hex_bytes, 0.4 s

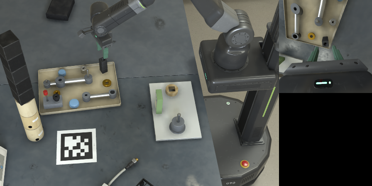R -141 1461 1367, 0 100 0, -51 0 86, 46. Base. Camera 2353, 1 79 61, 100 -1 0

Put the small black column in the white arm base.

8107FA9ED7FF8007E4945800800800
